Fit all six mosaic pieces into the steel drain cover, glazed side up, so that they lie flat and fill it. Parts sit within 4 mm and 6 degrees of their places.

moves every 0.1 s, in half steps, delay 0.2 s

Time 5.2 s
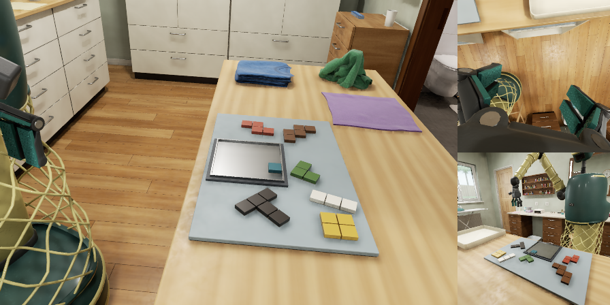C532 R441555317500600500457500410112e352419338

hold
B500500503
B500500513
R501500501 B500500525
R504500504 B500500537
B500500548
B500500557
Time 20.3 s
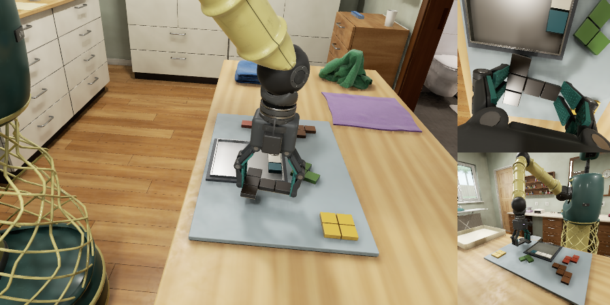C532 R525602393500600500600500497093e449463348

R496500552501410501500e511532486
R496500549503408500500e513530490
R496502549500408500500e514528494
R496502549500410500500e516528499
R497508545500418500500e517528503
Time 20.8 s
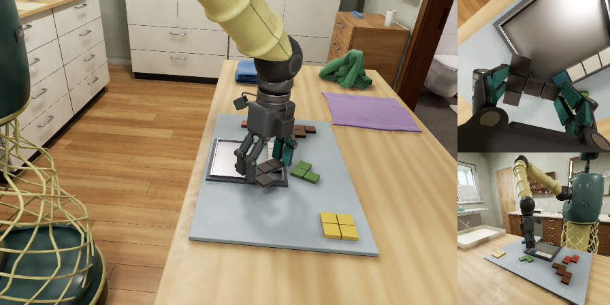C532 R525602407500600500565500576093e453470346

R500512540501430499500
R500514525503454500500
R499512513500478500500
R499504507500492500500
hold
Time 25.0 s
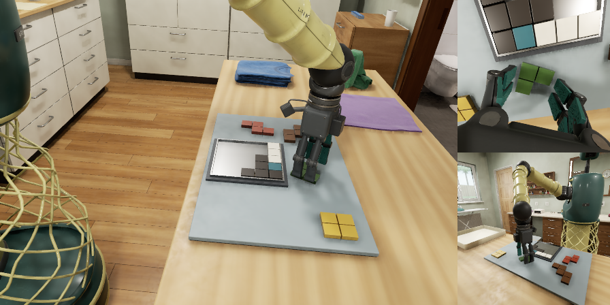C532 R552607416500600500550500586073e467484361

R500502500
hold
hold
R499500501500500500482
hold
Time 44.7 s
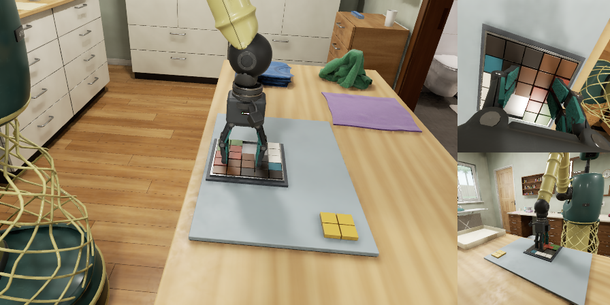C532 R513604420500600500400500505066e451444430

R545482455500500500506
R564492436
R572500425e534530443
R575500422500502500500
R574496421
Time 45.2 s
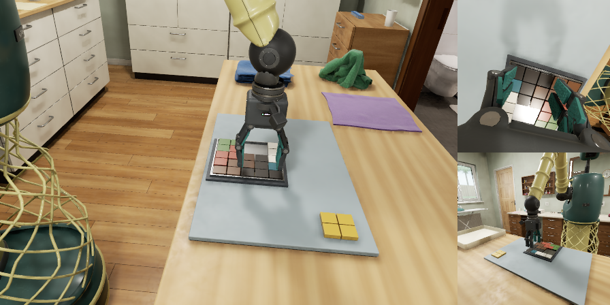C532 R527601407500600500400500505072e455448420

R572498425
R572500422
R576504418
R574510418
R565520427500502497500
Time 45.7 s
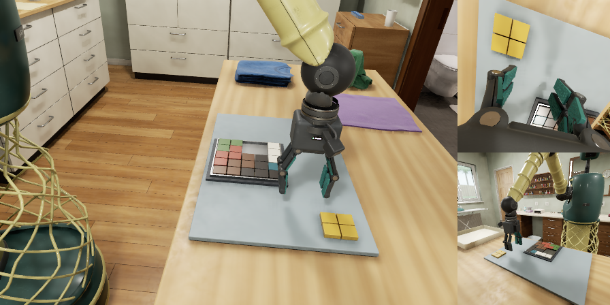C532 R547601384499600500400499506072e464460406

R548522449
R525518477
R510510496499500499500
R501502501
hold
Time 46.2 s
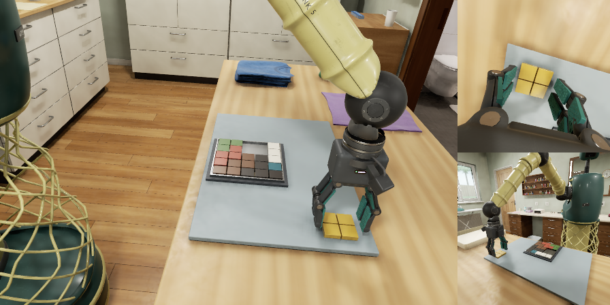C532 R558606372500600500400500507072e470471398

hold
R500500503
hold
R499498504
R499498504
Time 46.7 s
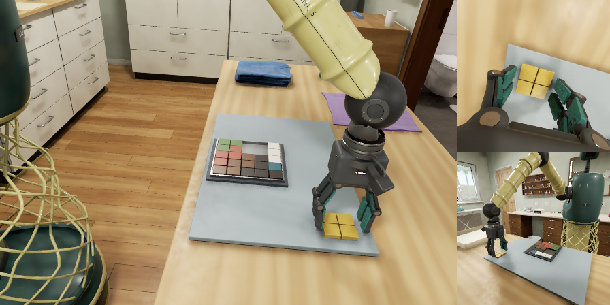C532 R559606372500600500400500507072e470471399

R500498503
hold
hold
hold
R497508500
R497516497500498500483
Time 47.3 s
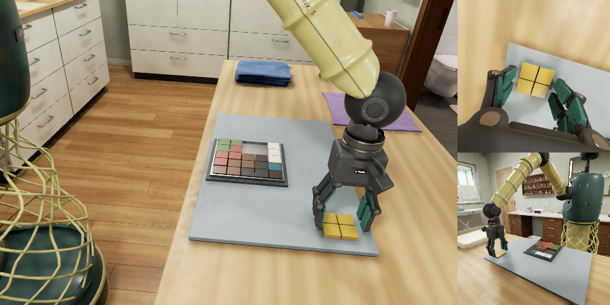C532 R559606373500600500400500507072e470471399

R499512499
hold
hold
R499494501
R499482499500500500493
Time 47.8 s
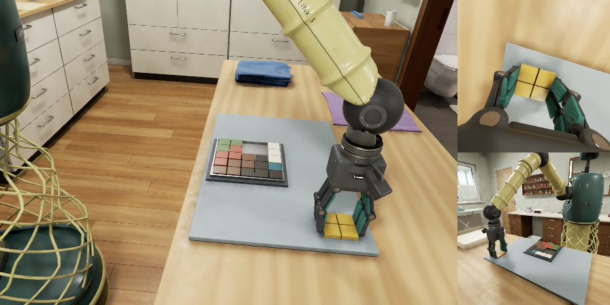C532 R558608372500600500400500506061e471472398

R496468501
R490460516
R484462527
R487476521
hold
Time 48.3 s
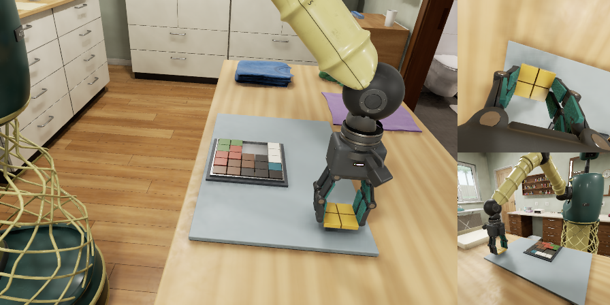C532 R556601375500600500400500506061e468466401

R500500500
hold
hold
hold
R497496500
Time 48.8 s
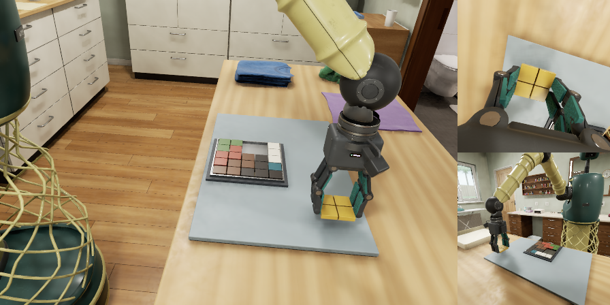C532 R556600376500600500400500506061e467465401

hold
hold
hold
R491498517
R482498538
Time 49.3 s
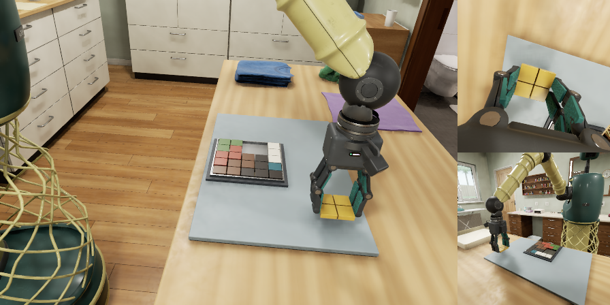C532 R556600376500600500400500506061e467465401

R467494564
R452494582
R442496598
R439498606e472464562
R438502610e470468564
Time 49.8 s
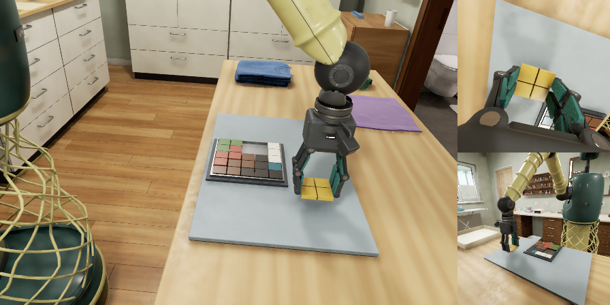C532 R546599394501600500400501506061e462457414

R439504609
R440500610
R440498607
R443506599
R452512582
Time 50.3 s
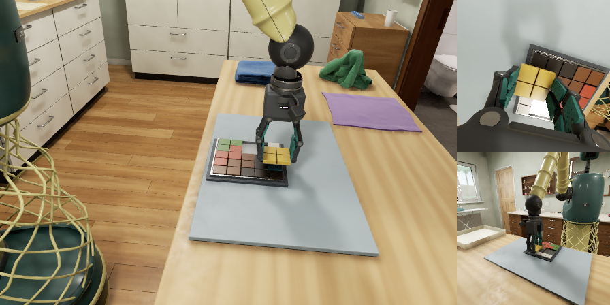C532 R529600425500600499400500506061e454449433

R469514554
R487510527
R496506510
R499502501
hold
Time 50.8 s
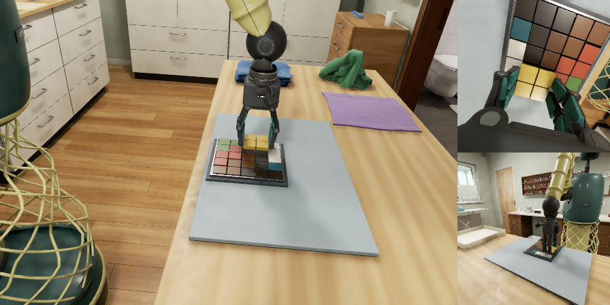C532 R522603438500600500400500506061e451449442

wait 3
R501500499
R501500496
hold
R500500497
hold
